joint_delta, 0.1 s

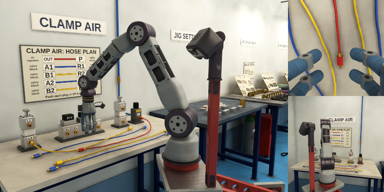R joints 28 21 111 2 46 -143, 738 -227 110, 3 1 -100, -42 91 -1, 40, tips 18 -28 146, 18 28 146, -18 28 146, -18 -28 146. Torso joints 386. Base. Camera 524 998 474, -7 -99 -15, -100 7 -1

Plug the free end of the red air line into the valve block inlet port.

R477525504510469488499t500500500i500500500m500500500r500500500 B500500500
